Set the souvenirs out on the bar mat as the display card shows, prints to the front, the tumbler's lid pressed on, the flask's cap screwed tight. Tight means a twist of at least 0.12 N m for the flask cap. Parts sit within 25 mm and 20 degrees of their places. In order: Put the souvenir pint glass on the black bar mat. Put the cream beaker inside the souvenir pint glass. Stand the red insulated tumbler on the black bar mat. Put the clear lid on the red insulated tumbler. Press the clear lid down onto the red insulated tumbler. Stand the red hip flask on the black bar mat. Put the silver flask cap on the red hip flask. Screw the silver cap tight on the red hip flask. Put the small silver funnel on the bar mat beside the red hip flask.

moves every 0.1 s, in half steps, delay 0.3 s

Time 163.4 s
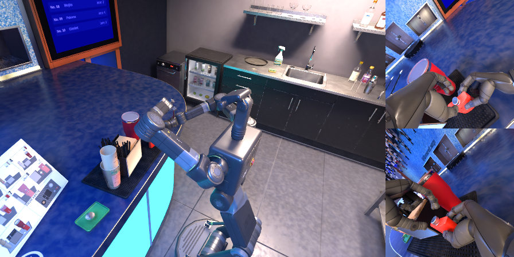C536 R453717523469520407407511534015t514530624i525560625m501561625r490543555l478542551e562685583 L451702520500600500591500459036t515479625i524428626m506427626r490460566l478461560e466634432

L503500497498432498500
Rt505539480i495483493m498478488 L503506493498462498500
L502514489500484500500
L499518488
L500518490
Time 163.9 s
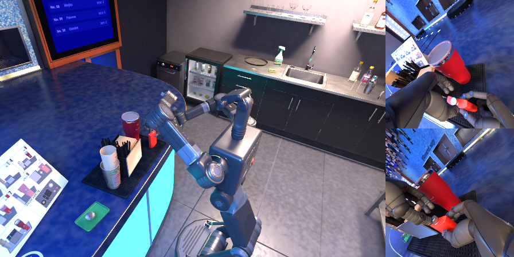C536 R453718523469520407407512534015t517531624i526560625m508562626r490543555l478542551e562685583 L451701521500600500594500535036t515479625i524428626m506427626r490460566l478461560e473636451

L501512494
L501506496
hold
hold
hold
